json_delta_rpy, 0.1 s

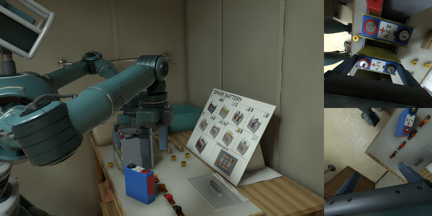R 366 -342 1010, -1 0 -100, 62 78 -1, 110. L 413 84 886, 0 1 -100, 100 -1 0, 110. Base. Camera 158 -999 1289, 32 92 -23, 94 -34 -5

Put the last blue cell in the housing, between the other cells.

{"right": {"position": {"x": 0.8, "y": -18.0, "z": -1.4}, "rotation": {"roll": 0.1, "pitch": -0.1, "yaw": -3.5}}, "left": {"position": {"x": -1.0, "y": -2.7, "z": 18.8}, "rotation": {"roll": 0.0, "pitch": 0.0, "yaw": -0.9}}}
